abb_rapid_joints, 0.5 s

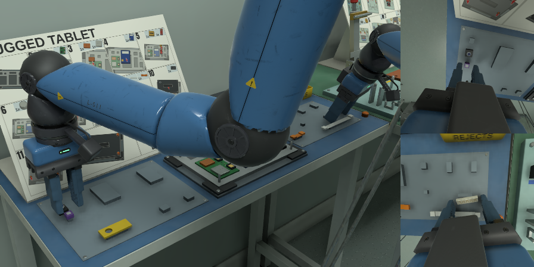R joints 31 -12 103 16 -74 -43, 407 -347 19, 39 7 -92, 16 -99 0, 63. L joints 22 7 91 0 -98 -23, 451 368 43, 0 0 -100, -1 -100 0, 25. Torso joints 751. Base. Camera -173 591 487, 69 -57 -45, -64 -77 0
T_ROB_R: MoveAbsJ [31.3,-11.7,103.3,15.7,-74.1,-42.7], vmax, fine, tool0;
T_ROB_R: g_MoveTo 62.5;
T_ROB_L: MoveAbsJ [22.3,7.0,90.8,-0.1,-97.8,-23.0], vmax, fine, tool0;
T_ROB_L: g_MoveTo 24.8;
Set_torso [750.7];
Set_base [0.0,0.0,0.0];

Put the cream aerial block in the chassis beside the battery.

T_ROB_R: MoveAbsJ [31.3,-11.5,103.2,15.7,-74.2,-42.7], vmax, fine, tool0;
T_ROB_R: g_MoveTo 38.7;
